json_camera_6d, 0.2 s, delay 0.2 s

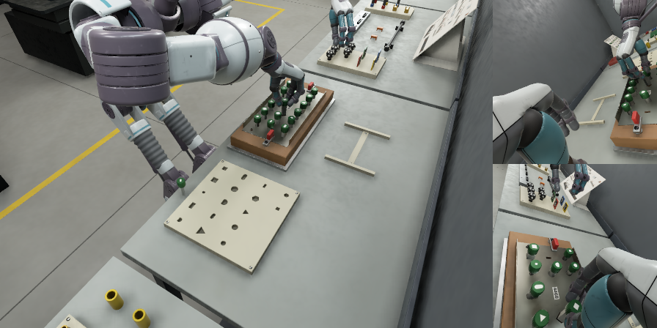R 130 -215 1073, 0 70 72, 93 -27 26, 14, tips 21 39 153, 33 74 155, 9 71 154. L 359 -474 1225, 7 93 37, -14 -35 92, 50, tips 21 -23 154, 30 -93 154, 6 -93 154. Base. Camera 1567, 0 -70 -71
{"right": {"position": [0.130, -0.215, 1.073], "rotation": [-0.373, -0.667, 0.645, 0.928, -0.268, 0.259], "gripper": 0.014, "thumb": [0.021, 0.039, 0.153], "index": [0.033, 0.074, 0.155], "middle": [0.009, 0.071, 0.154]}, "left": {"position": [0.359, -0.474, 1.225], "rotation": [-0.987, 0.120, -0.109, -0.145, -0.355, 0.924], "gripper": 0.050, "thumb": [0.021, -0.023, 0.154], "index": [0.030, -0.093, 0.154], "middle": [0.006, -0.093, 0.154]}, "base": [0.000, 0.000, 0.000]}

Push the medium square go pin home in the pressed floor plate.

{"right": {"position": [0.130, -0.210, 1.078], "rotation": [-0.373, -0.666, 0.646, 0.928, -0.270, 0.258], "gripper": 0.000, "thumb": [0.023, 0.056, 0.148], "index": [0.032, 0.065, 0.152], "middle": [0.008, 0.063, 0.150]}, "left": {"position": [0.359, -0.474, 1.225], "rotation": [-0.987, 0.120, -0.108, -0.145, -0.355, 0.924], "gripper": 0.049, "thumb": [0.021, -0.023, 0.154], "index": [0.030, -0.093, 0.154], "middle": [0.006, -0.093, 0.154]}, "base": [0.000, 0.000, 0.000]}
